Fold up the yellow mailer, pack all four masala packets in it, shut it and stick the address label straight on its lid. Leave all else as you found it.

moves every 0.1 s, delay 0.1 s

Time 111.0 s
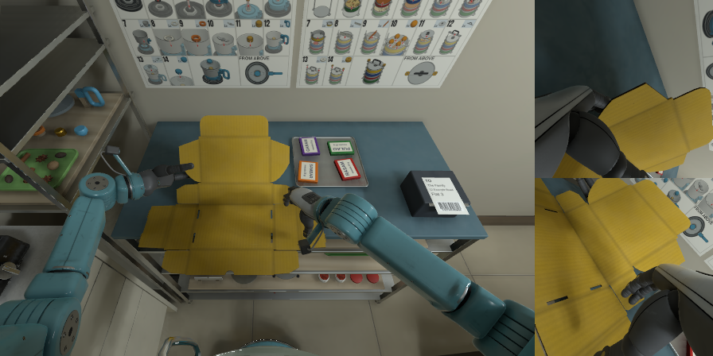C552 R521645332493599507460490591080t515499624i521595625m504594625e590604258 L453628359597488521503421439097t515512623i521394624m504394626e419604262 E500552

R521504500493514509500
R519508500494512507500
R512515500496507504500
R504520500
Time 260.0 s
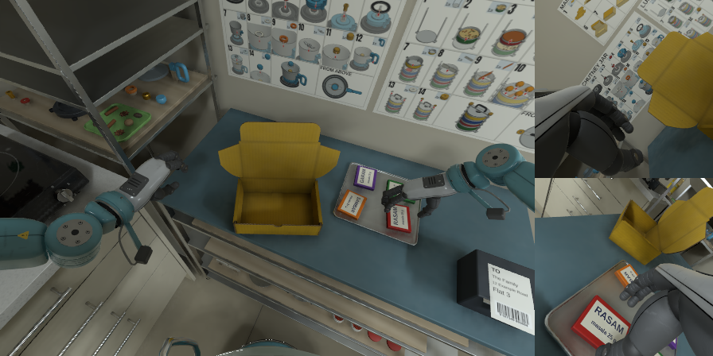C552 R590645336500600500403500525068t515505624i521588626m504588625e618577266 L451610338518575564461565435025t515473624i521433626m504434625e375553267 E500552

R499518499
R499511499
hold
hold
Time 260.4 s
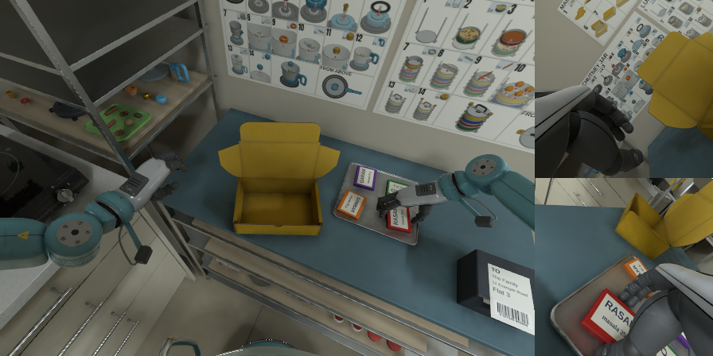C552 R589651336500600501403500525068t515505624i521588626m504588625e615580267 L451610338518575564461565435025t515473624i521433626m504434625e375553267 E500552

hold
Rt500507501i500496500m500495501
hold
Rt500506500i500496500m500495500
Ri500495500m500495500
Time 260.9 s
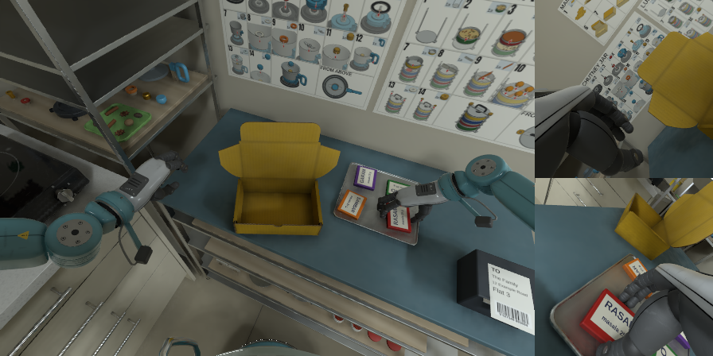C552 R589651336500600501403500525062t515508625i521585626m504586626e615580267 L451610338518575564461565435025t515473624i521433626m504434625e375553267 E500552

Rm500495500
Rt500504500m500495500
Rt499500500i500495500m500495500
Rm499500500
Ri500495500m500501500
Rt500504500i500499500m500499500
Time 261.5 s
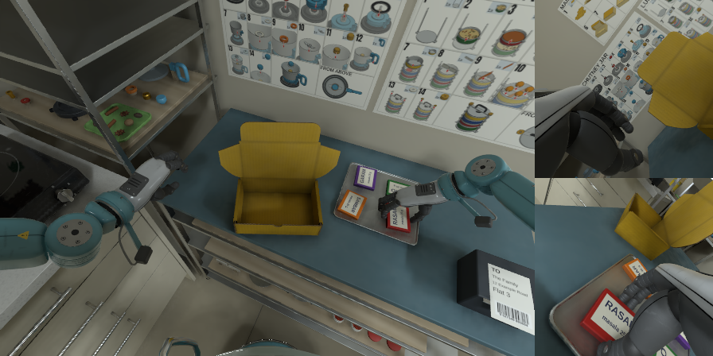C552 R589651336500600501403499525058t515509624i521582626m504583625e615580267 L451610338518575564461565435025t515473624i521433626m504434625e375553267 E500552

Rt501508500i500496500m500497500
R503495499t501512499i500494499m500495499
R503480500i500493499
R495466500500502500500t500511499i500493499m500495499e516483494
R480462498500505500500
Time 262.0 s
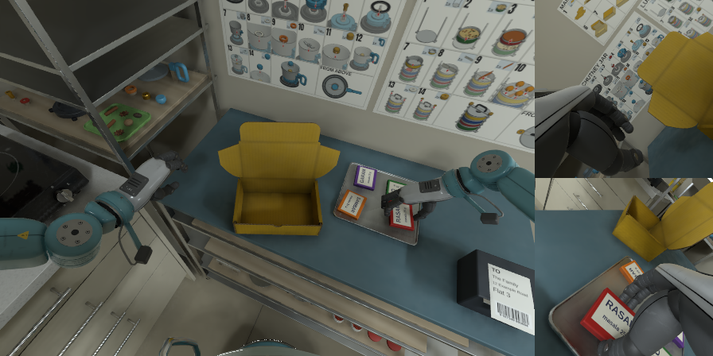C552 R590646336500600501403500525055t515511624i521581625m504582625e616578266 L451610337518575564461565435025t515473624i521433626m504434625e375553267 E500552

R466466497500508500500
R459474498500509500500
R455482500499509501500
R451488502500510501500
